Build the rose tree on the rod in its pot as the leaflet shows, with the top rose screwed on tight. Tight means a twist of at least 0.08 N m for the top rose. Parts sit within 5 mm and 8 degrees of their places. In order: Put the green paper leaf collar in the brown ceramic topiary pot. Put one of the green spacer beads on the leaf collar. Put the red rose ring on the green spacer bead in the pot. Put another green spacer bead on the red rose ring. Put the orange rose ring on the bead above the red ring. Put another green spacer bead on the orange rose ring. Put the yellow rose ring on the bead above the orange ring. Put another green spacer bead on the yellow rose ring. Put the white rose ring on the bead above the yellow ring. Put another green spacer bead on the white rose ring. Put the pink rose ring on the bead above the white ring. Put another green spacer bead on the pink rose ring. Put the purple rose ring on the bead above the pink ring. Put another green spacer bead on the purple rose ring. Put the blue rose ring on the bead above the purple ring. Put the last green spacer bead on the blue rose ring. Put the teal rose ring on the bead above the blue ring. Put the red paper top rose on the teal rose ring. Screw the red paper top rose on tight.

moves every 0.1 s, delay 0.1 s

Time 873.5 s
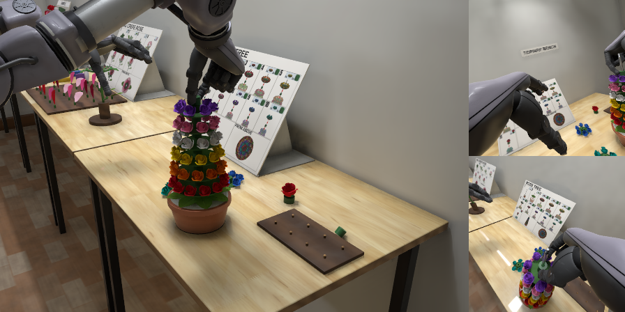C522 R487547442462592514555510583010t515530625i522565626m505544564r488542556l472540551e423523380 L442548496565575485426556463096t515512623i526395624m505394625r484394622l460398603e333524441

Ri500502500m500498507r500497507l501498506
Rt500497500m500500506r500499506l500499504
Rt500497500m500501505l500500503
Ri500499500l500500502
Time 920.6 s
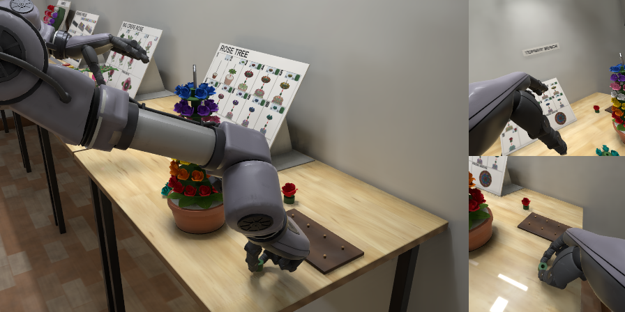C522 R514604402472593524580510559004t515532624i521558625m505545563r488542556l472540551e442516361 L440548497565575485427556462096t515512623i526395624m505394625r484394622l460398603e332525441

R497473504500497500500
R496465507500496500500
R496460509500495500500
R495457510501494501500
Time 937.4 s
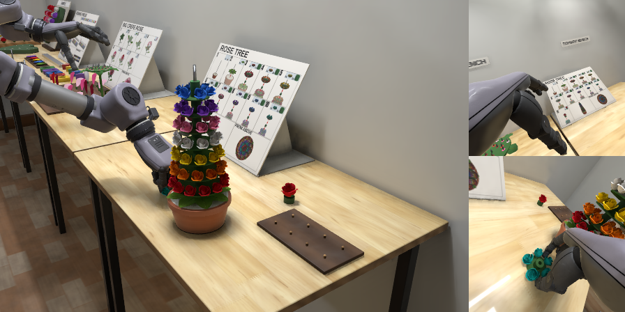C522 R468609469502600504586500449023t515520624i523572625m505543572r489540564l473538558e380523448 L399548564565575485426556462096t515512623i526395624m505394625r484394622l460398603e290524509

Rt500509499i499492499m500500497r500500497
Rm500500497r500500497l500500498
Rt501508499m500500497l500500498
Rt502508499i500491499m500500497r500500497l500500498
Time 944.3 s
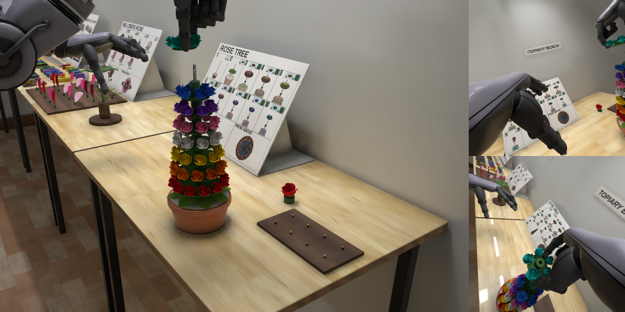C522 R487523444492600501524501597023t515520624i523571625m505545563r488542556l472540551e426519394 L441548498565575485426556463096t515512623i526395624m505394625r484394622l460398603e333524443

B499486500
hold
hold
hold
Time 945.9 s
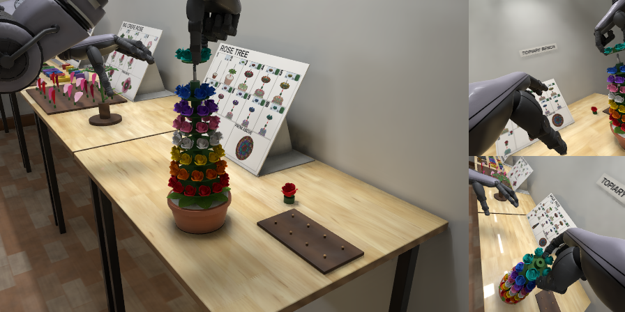C522 R489528443489599498524505597023t515520624i523571625m505545563r488542556l472540551e427518393 L443548495565575485426556463096t515512623i526395624m505394625r484394622l460398603e334524440

hold
hold
hold
R499500500
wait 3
R500501501
R500502501
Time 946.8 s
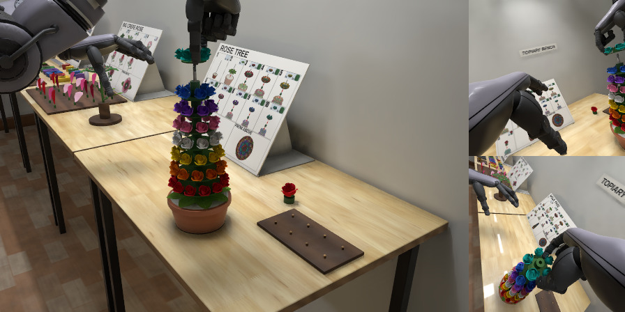C522 R489528443489599498524505597023t515520624i523571625m505545563r488542556l472540551e427518394 L443548495565575485426556463096t515512623i526395624m505394625r484394622l460398603e334524440

R500502501
R500502500
R500504500
R500505500
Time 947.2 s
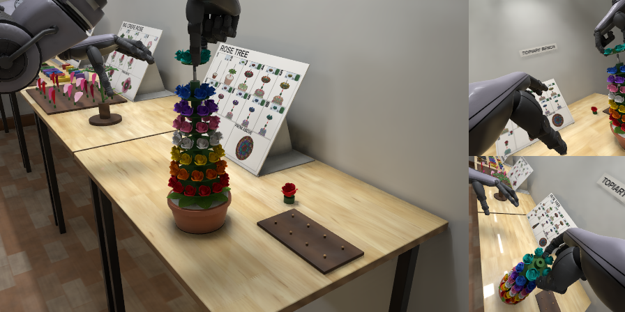C522 R489529443489599498524505597023t515520624i523571625m505545563r488542556l472540551e426519393 L443548495565575485426556463096t515512623i526395624m505394625r484394622l460398603e334524440

R500505500
R499506499
R499507499
R500507500
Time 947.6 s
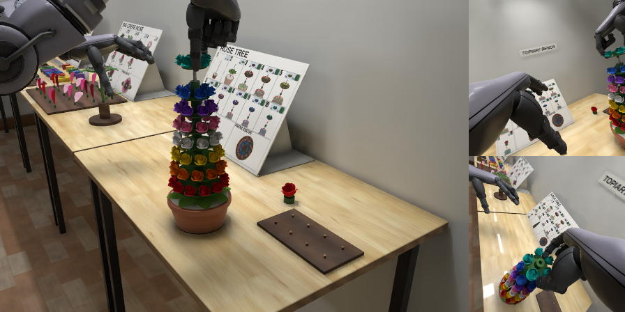C522 R489531443489599498524505597022t515520624i523571625m505545563r488542556l472540551e425519392 L443548495565575485426556463096t515512623i526395624m505394625r484394622l460398603e334525440

hold
hold
hold
R500503500
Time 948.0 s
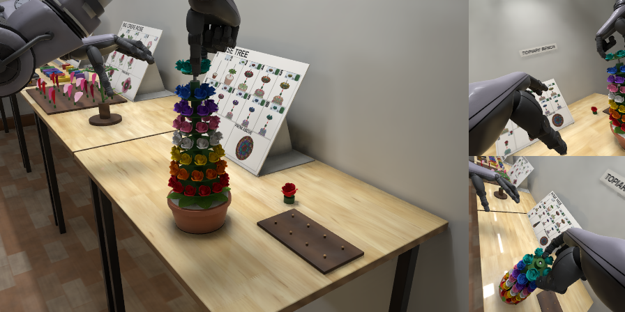C522 R489533443489599498524505597022t515520624i523571625m505545563r488542556l472540551e425519392 L443548495565575485426556463096t515512623i526395624m505394625r484394622l460398603e334524440

R500506500
R500509500
R500509500
R500506500
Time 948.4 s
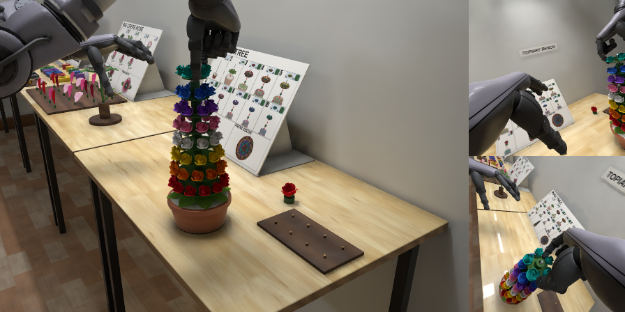C522 R489536443489599498524505597022t515520624i523571625m505545563r488542556l472540551e424520391 L443548495565575485426556463096t515512623i526395624m505394625r484394622l460398603e334525440

hold
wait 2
Rt501504499i500496499
Rt499500500i500499500
Rt500499500i500501500
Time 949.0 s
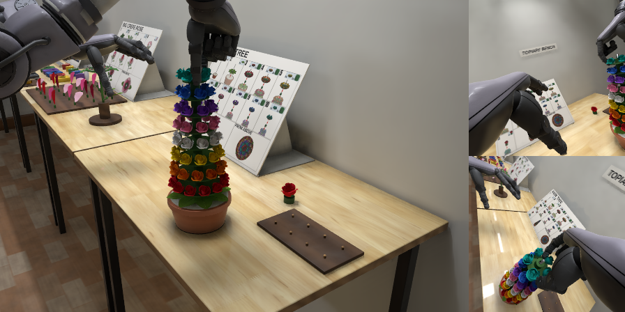C522 R489537443489599498524505597023t515520624i523571625m505545563r488542556l472540551e424520391 L443548495565575485426556463096t515512623i526395624m505394625r484394622l460398603e334524440

hold
Rt500499500i500501500
Rt500499500i500501500
Rt500495500i500505500m500500501
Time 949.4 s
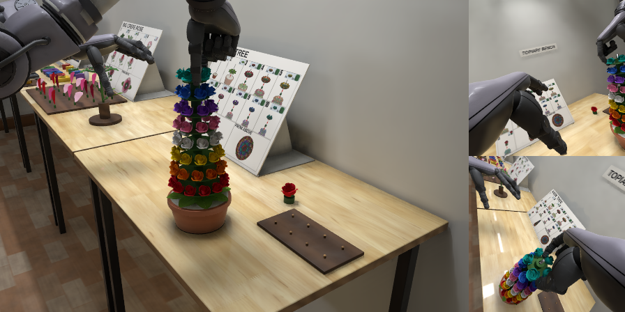C522 R489537443489599498524505597026t514518624i523573625m505545563r488542556l472540551e424520391 L443548495565575485426556463096t515512623i526395624m505394625r484394622l460398603e334524440

Rt501491500i501510500m500499505r500498505l500499504
Rt501491500i501510500m500500506r500497506l501498505
Rt500495500m500500506r500498508l501498506
Ri500502500m500500506l500499504
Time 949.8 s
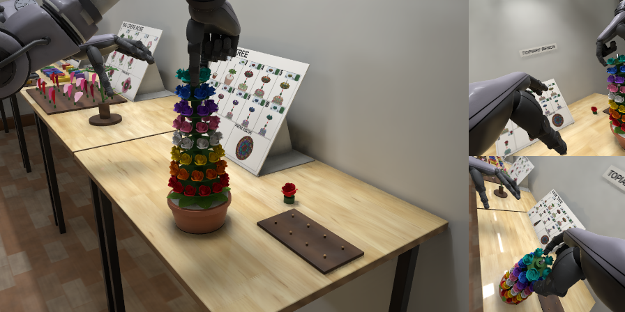C522 R489537443489599498524505597040t515509625i524583625m505544569r489540563l473538557e424520391 L443548495565575485426556463096t515512623i526395624m505394625r484394622l460398603e334524440

Rm500499505r500501504l500500503
hold
Rm500500502r500500501l500500501
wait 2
R500491500
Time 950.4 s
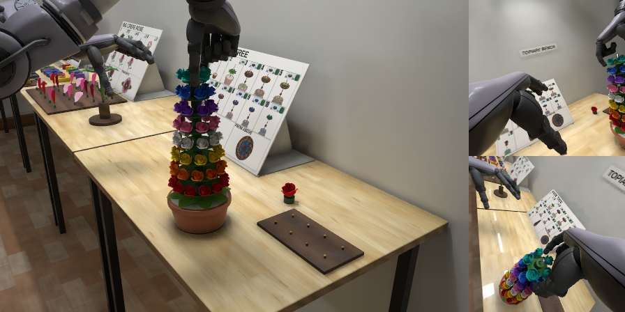C522 R489537443489599498524505597039t515509624i524583625m505543574r489540566l473538559e424520391 L443548495565575485426556463096t515512623i526395624m505394625r484394622l460398603e334524440

R500483500
R501480499500498500500
R500479498501496500500
R501478496503493500500
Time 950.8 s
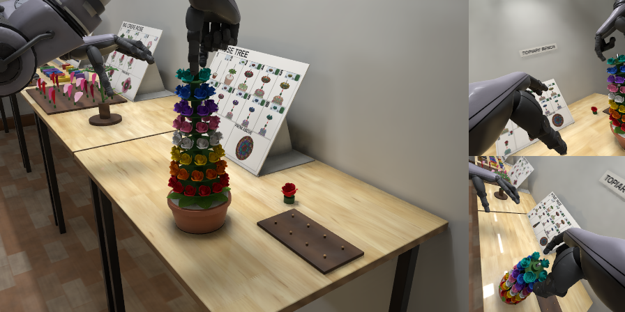C522 R489530442489599498522505597039t515509625i524583625m505544574r489540566l473538559e427519392 L443548495565575485426556463096t515512623i526395624m505394625r484394622l460398603e334524440

R503479495504492500500
R503487497503495500500
hold
R499500500500499501500
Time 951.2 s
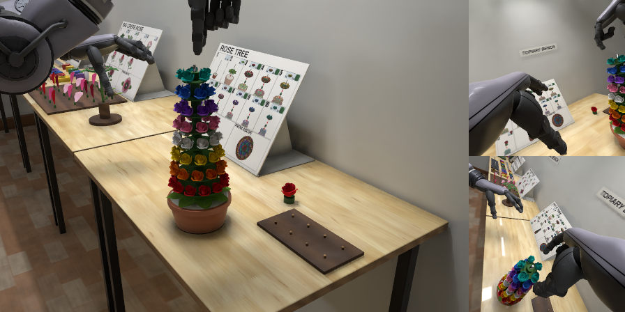C522 R490522441489599501514500599039t515509625i524583625m505544574r489540566l473538559e433518389 L443548495565575485426556463096t515512623i526395624m505394625r484394622l460398603e334525440

hold
R501500500500500500500
hold
Rt500498500i500503501m500500504
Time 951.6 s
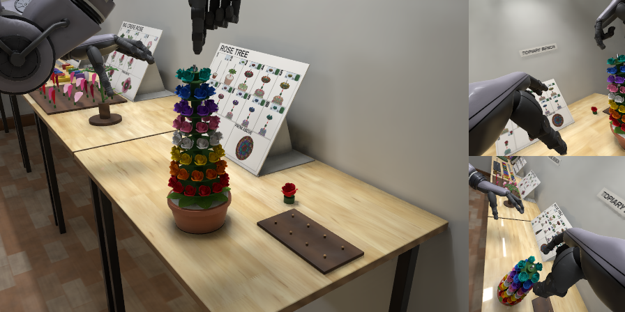C522 R490523441489599501513500599039t515509625i524583625m505544574r489540566l473538559e433518389 L443548495565575485426556463096t515512623i526395624m505394625r484394622l460398603e334524440

Rt500491500i501511501m500505522
Rt500484500i501514501m500527543
Rt500482499i502517498m500552544
Rt501487498i501511498m500555527
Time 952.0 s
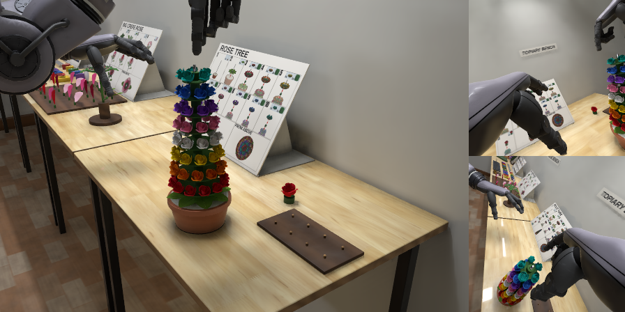C522 R490523441489599501513500599075t514494625i525599626m505568618r489540566l473538559e433518389 L443548495565575485426556463096t515512623i526395624m505394625r484394622l460398603e334524440

Ri501507498m500535507
Rm500517500
hold
hold
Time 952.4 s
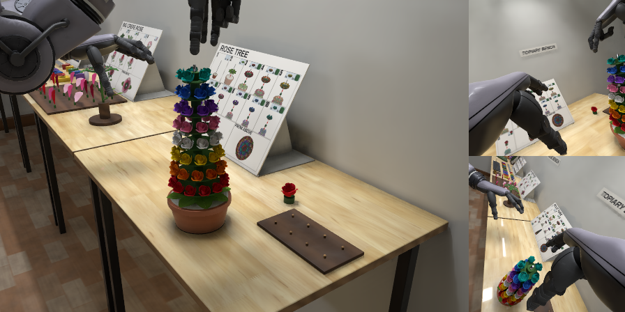C522 R490523441489599501513500599096t515488623i526606624m505606625r489540566l473538559e433518389 L443548495565575485426556463096t515512623i526395624m505394625r484394622l460398603e334524440

B504495505
B510486513
B517475521
B523466529
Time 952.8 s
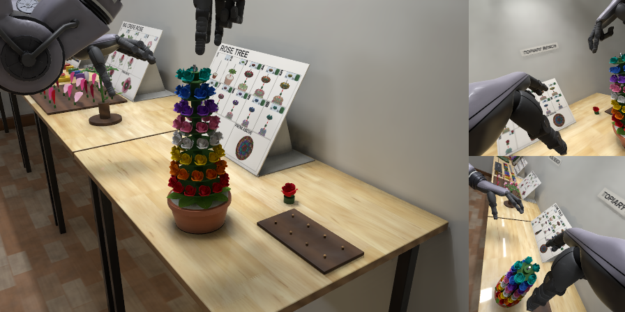C522 R494523443489599501509500600096t515488623i526606624m505607625r489540566l473538559e440518389 L446548495565575487428556460096t515512623i526395624m505394625r484394622l460398603e340525437

B528459536
B533453542
R501499500 B536449545
B537448546
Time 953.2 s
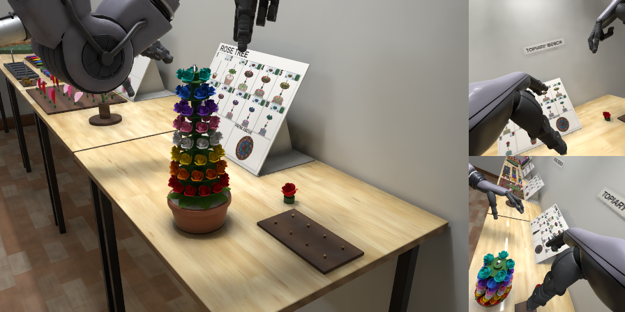C522 R515522452489599499495501600096t515488623i526606624m505607625r489540566l473538559e465518390 L460548496566575496434556451096t515512623i526395624m505394625r484394622l460398603e359525425

B537449546
B535451544
B531456540
B527462535
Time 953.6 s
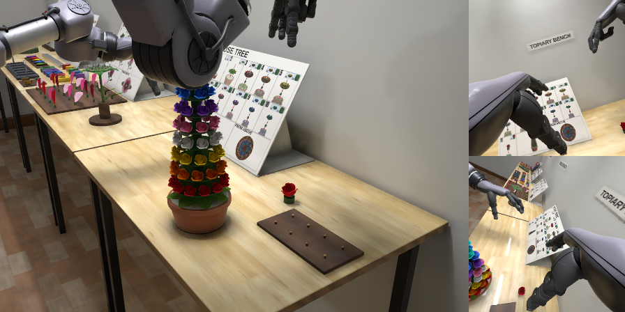C522 R532522463489599497482501598096t515488623i526606624m505607625r489540566l473538559e491518396 L472548500566575505441556442096t515512623i526395624m505394625r484394622l460398603e382525416

B520470527
B514479518
B508489510
hold
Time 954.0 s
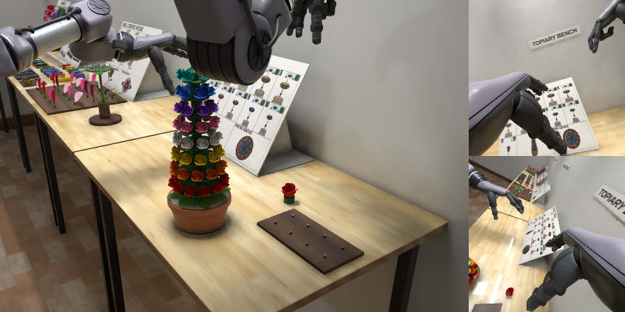C522 R538522468489599497478501597096t515488623i526606624m505607625r489540566l473538559e503518399 L476548502566575508444556439096t515512623i526395624m505394625r484394622l460398603e392525413

hold
hold
hold
hold
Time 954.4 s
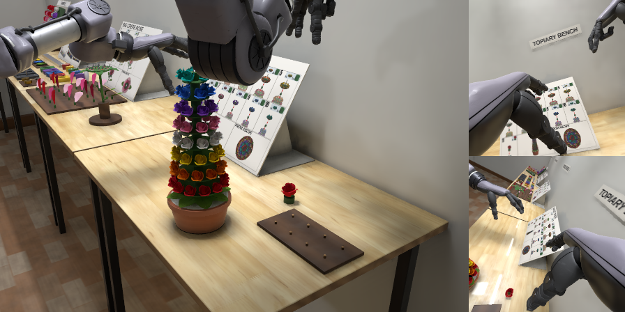C522 R537522468489599497478500597096t515488623i526606624m505607625r489540566l473538559e502518399 L475548502566575508444556440096t515512623i526395624m505394625r484394622l460398603e392524413

hold
hold
R499519498500499499500t500503501i500496501m500496500
R497538496501497498500t500507501i499493501m500493500
R495546494501496498500t500510501i499491501m500490500
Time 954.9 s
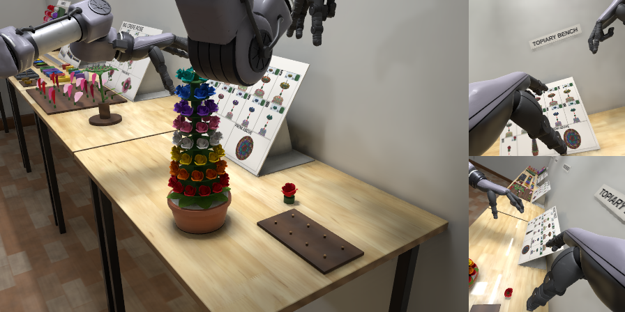C522 R537528467490599497476500597096t515489623i526603625m505604625r489540566l473538559e500520395 L476548502566575508444556440096t515512623i526395624m505394625r484394622l460398603e392525413

R496545495501497498500t499511501i499491500m500490500
R497544497501497498500t499510500i499490500m500489500
R498545496501496498500t500510500i499490500m500489500
R498545496501496497500t500511500i499489500m500489500
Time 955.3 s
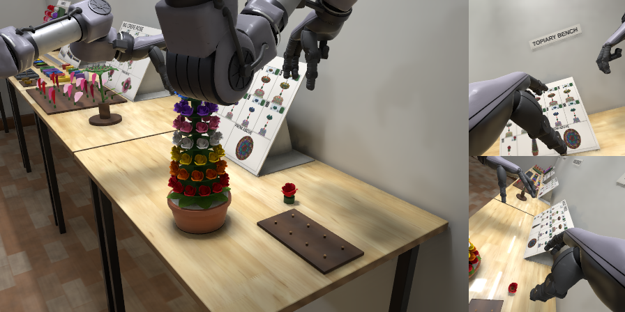C522 R535551465493600498470500595070t515504624i524589625m505589625r489540566l473538559e495523388 L475548502566575508444556440096t515512623i526395624m505394625r484394622l460398603e392524413

R497546496501497497500t500511500i499489500m500489500
R495545496501497498500t500504500i500499500m500498500
R495545496501496498500t501513499i500495500m500494499r500500498l500500498
R496546496501497497500t500499500i500498500m500498500r500500501l500499500
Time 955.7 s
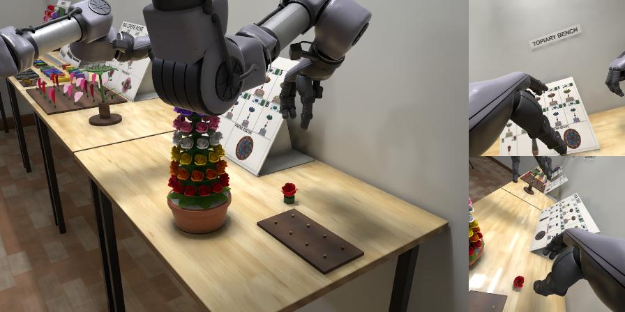C522 R534569463496600499466500594054t515513625i524582626m505581625r489540566l473538559e492524384 L475548502566575508444556440096t515512623i526395624m505394625r484394622l460398603e392524413

R497543496501497497500t500502500i500496500m500497500r500500501
R498539496t500507499i500496499m500496499r500501500l500500501
R501534497500499499500t500501500i500499500m500499500r500501500
R501531499r500499500
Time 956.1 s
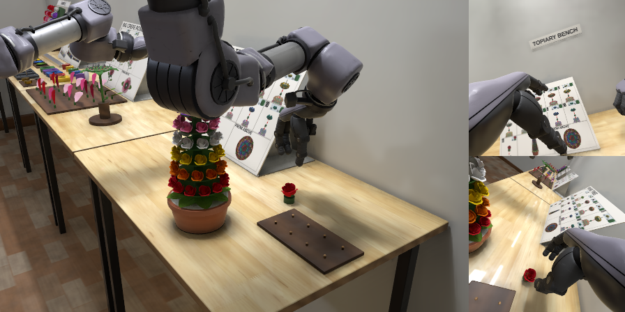C522 R533587462499600499462500592042t515520624i523576625m505576625r489540566l473537559e492524384 L475548502566575508444556440096t515512623i526395624m505394625r484394622l460398603e392524413

R500527501r500499501
R500515501
R501505500t500499500
hold
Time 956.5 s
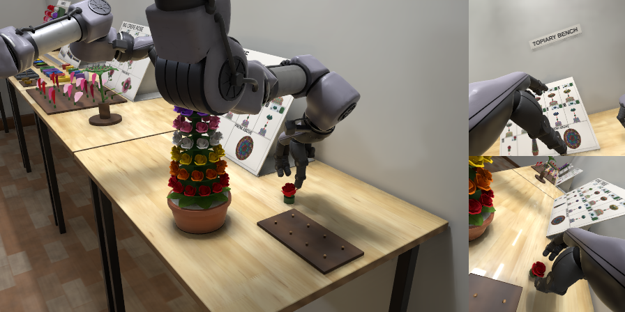C522 R533596462499600499462500592046t515517624i523578626m505577625r489540566l473537559e494524385 L475548502566575508444556440096t515512623i526395624m505394625r484394622l460398603e392524413

hold
R498506502
R497513503
R497514502
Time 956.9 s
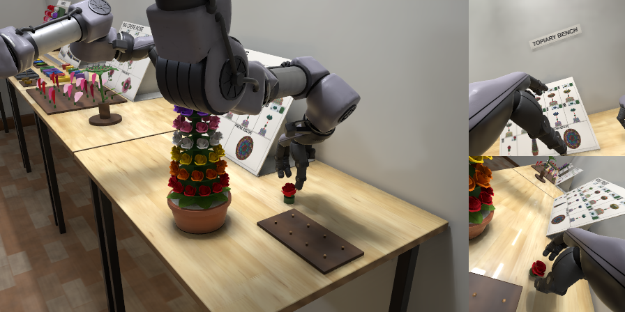C522 R533600462499600499462501592046t515516624i523578626m505577625r489540566l473538559e494523387 L475548502566575508444556440096t515512623i526395624m505394625r484394622l460398603e392524413

R499512500
R499510499
R499509500
R499511501
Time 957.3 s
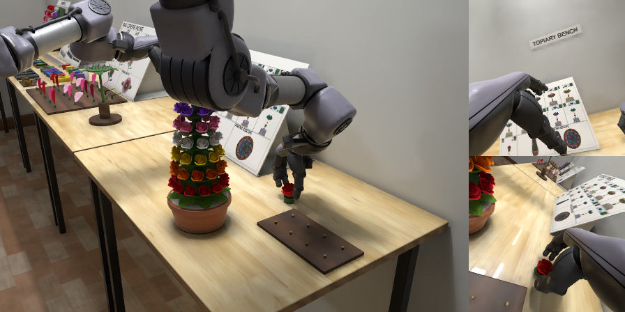C522 R532604462499600499462500592046t515516624i523578626m505577625r489540566l473538559e495523388 L475548502566575508444556440096t515512623i526395624m505394625r484394622l460398603e392524413

R500510501
R500506500
hold
hold
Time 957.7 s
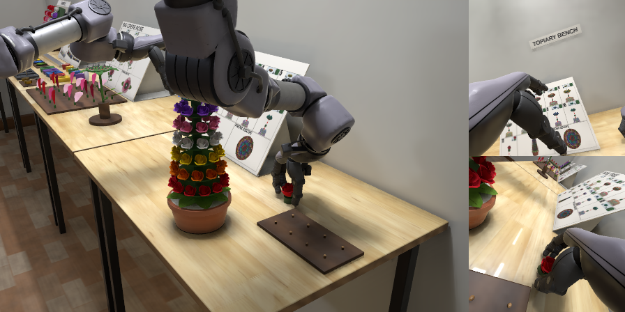C522 R532607463499600499462500592046t515516624i523578626m505577625r489540566l473538559e496522390 L475548502566575508444556440096t515512623i526395624m505394625r484394622l460398603e392524413

hold
R502501500t500504500i500496500m500497500
R503502501t500505500i500495500m500495500
Rt500505500i499495500m500495500
R501500500t500504500i499494500m500495500
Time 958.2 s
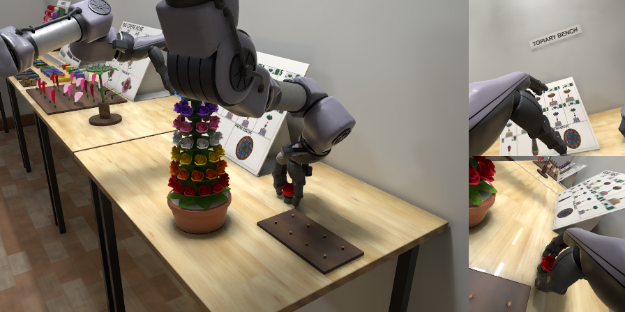C522 R533608463499600499462500592039t515520624i523574626m505574625r489540566l473538559e497522390 L475548502566575508444556440096t515512623i526395624m505394625r484394622l460398603e392524413

Rt500504500i499494500m500495500
Rt500504500i499494500m500495500
Rt500504500i499494500m500495500
Rt500504500i499494500m500495500
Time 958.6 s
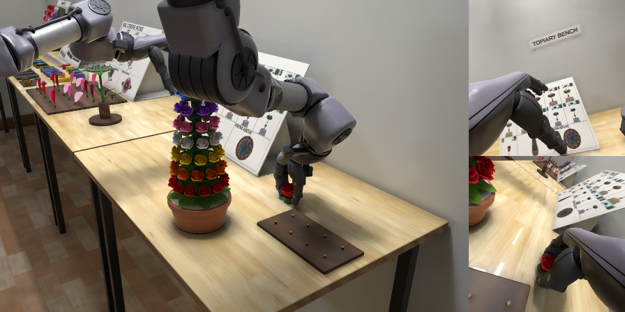C522 R533608463499600499462500592028t515524624i522566626m505568625r489540566l473538559e497522390 L475548502566575508444556440096t515512623i526395624m505394625r484394622l460398603e392524413

Rt500505500i499494500m500495500
Rt500505500i499494500m500495500
Rt500501500i500498500m500495500
Rt500501500i500497499m500499500
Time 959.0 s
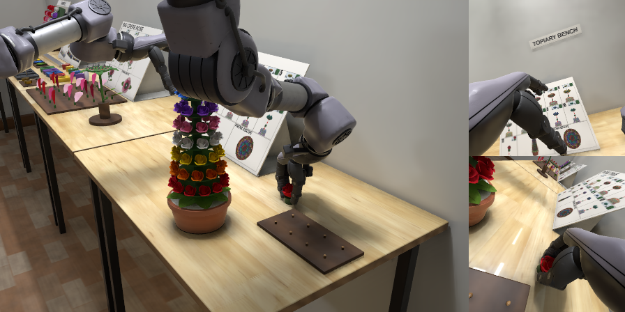C522 R533608463499600499462500592019t515527625i522561626m505562626r489540566l473538559e497522390 L475548502566575508444556440096t515512623i526395624m505394625r484394622l460398603e392524413

Rt500507498i500495498m500499499r500500499
Rt501512497i499494498m500497498r500500497l500500497
hold
R500497500r500500497
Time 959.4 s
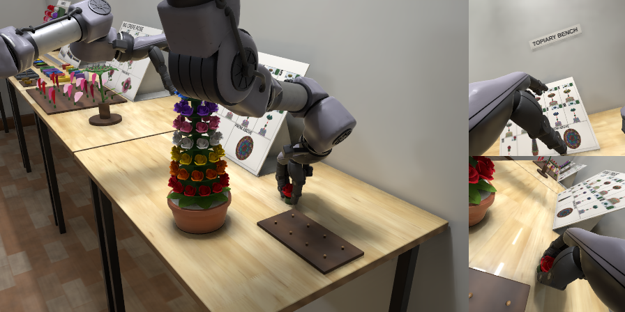C522 R533608463499600499462500592018t515529624i522561626m505562625r489540565l473538558e497522390 L475548502566575508444556440096t515512623i526395624m505394625r484394622l460398603e392525413

R500494501t501509498r500500497l500500498
R500492501r500500497l500500498
R500490500
R499487500r500500497l500500498
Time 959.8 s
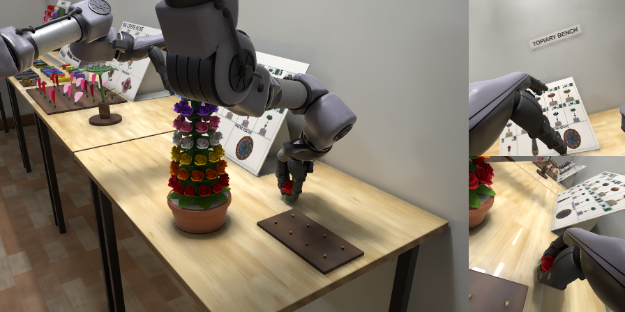C522 R533604463499600499462500592018t515529624i522561626m505562625r489540561l473538555e496523389 L475548502566575508444556440096t515512623i526395624m505394625r484394622l460398603e392525413

R499485500
R500490500r500501497l500501498
hold
hold
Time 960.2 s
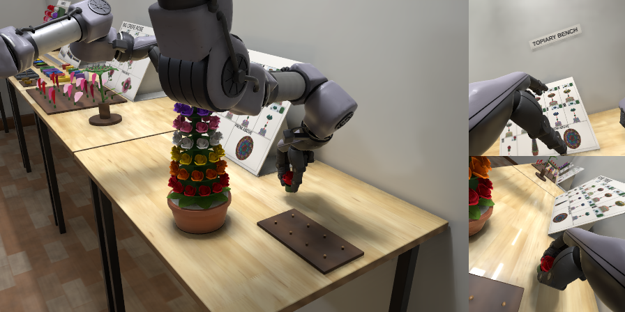C522 R533600463499600499462500592018t515529624i522561626m505562625r488541557l473538553e494523387 L475548502566575508444556440096t515512623i526395624m505394625r484394622l460398603e392525413

Rt502509498r500501499l500501499
R500499500
R500496500e499497499 L500496500e500496500
R500491500t501509498r500502499l500501499e500490500 L500490500e500490500
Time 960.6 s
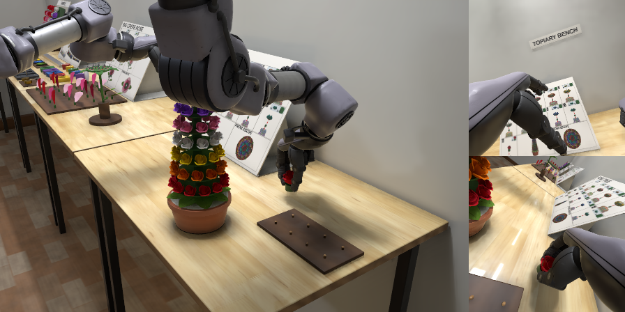C522 R533599463499600499462500592018t515528624i522561626m505562625r488541556l472539552e494523387 L475548502566575508444556440096t515512623i526395624m505394625r484394622l460398603e392524413

R500484500e500483500 L500484500e500483500
R500479500e499480499 L500479500e500480500
R500474500e498480498 L500474500e501479499
R500475500e498480499 L500475500e502480499
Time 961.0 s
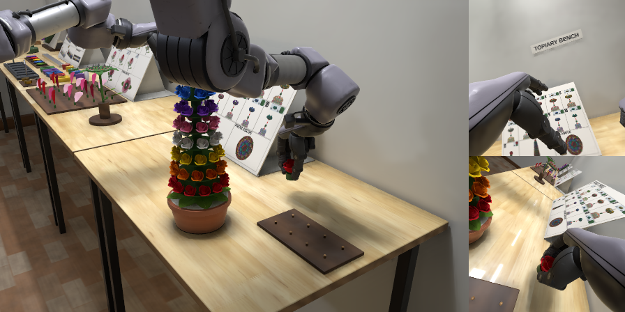C522 R533590463499600499462500592018t515528624i522561626m505562625r488543556l472540551e494515387 L475538502566575508444556440096t515512623i526395624m505394625r484394622l460398603e392516412

R500478501e499480500 L500478500e501480500
R500482500e500480500 L500482500e500480500
R500482500e500480500 L500482500e499480501
R500481500e500480500 L500482500e499480501
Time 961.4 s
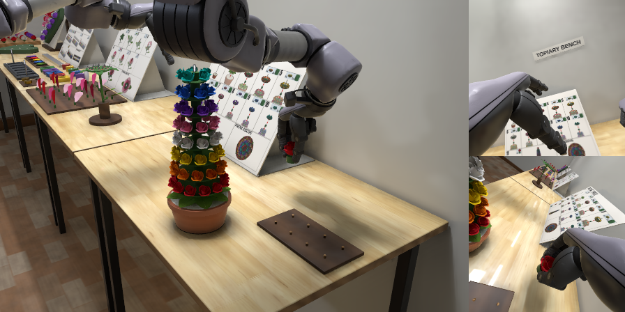C522 R533580463499600499462500592018t515528624i522561626m505562625r488543556l472540551e494506387 L475528502566575508444556440096t515512623i526395624m505394625r484394622l460398603e392507412

R500478501e500480500 L500479500e500480500
R500480500e500480500 L500480500e500480500
R500480500e500479500 L500479500e500479500
R500481500e500480500 L500481500e500480500
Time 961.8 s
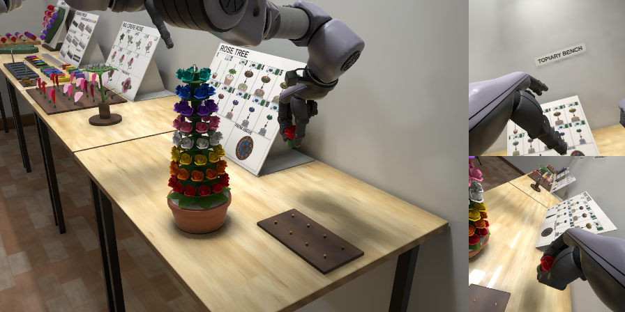C522 R533572463499600499462500592018t515528624i522561626m505562625r488543556l472540551e494497387 L475520502566575508444556440096t515512623i526395624m505394625r484394622l460398603e393498412

R500480500e500480500 L500481500e500480500
R500484500e501480501 L500484500e499480501
R500490500e502483502 L500490500e498484501
hold
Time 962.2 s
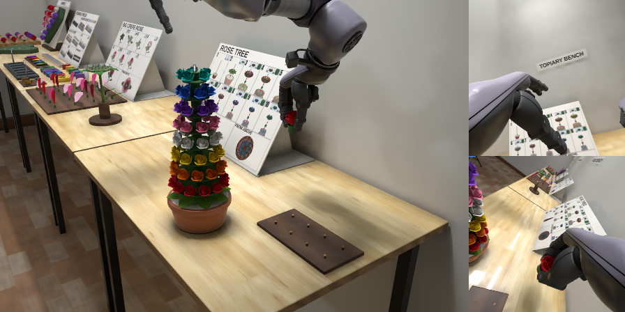C522 R533565463499600499462500592018t515528624i522561626m505562625r488543556l472540551e494489387 L475513502566575508444556440096t515512623i526395624m505394625r484394622l460398603e392490413

hold
hold
hold
hold
R510489492 L506510499500502500500
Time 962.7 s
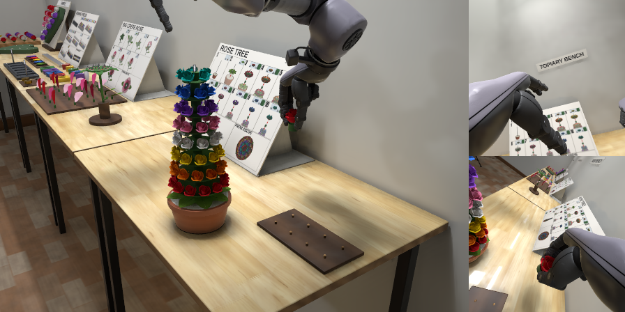C522 R533565463499600499462500592018t515528624i522561626m505562625r488543556l472540551e494488387 L475513502566575508444556440096t515512623i526395624m505394625r484394622l460398603e392490413

R521477483500501500500 L512520497500504500500
R529473480 L515523496500505500500
R529473481 L514523496500505500500
R529473483500501500500 L513522497500505500500
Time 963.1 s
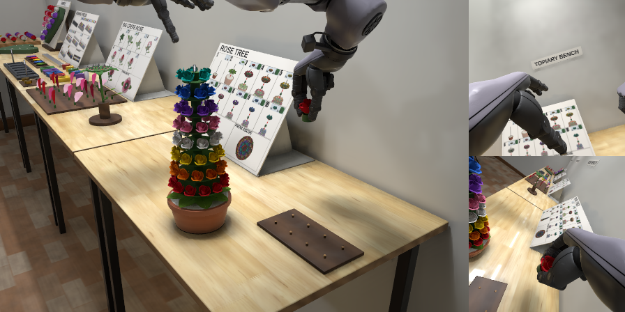C522 R542556456500600499463500593018t515528624i522561626m505562625r488543556l472540551e501489379 L480522500566575504440556443096t515512623i526395624m505394625r484394622l460398603e394490417

R528473483 L513521497500505500500
R527472482 L514522497500505500500
R528471482500501501500 L515523498500505500500
R529471483 L515523499500505500500
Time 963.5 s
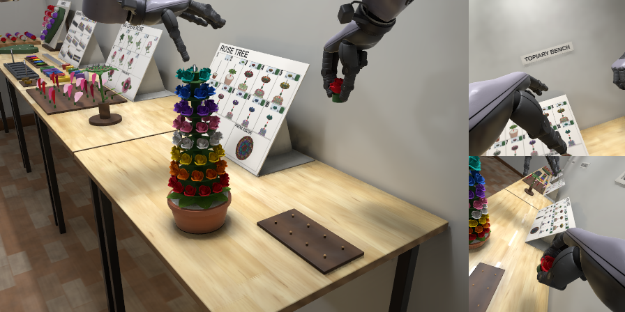C522 R555543449500600499464500593018t515529624i522561626m505562625r488543556l472540551e511487370 L487532499567574499436557448096t515512623i526395624m505394625r484394622l460398603e397491423

R531472485500501500500 L514522499500505501500
R530473485500501500500 L513521498500505501500
R528472483 L513520497500505500500
R527471482500501500500 L513521497500505500500
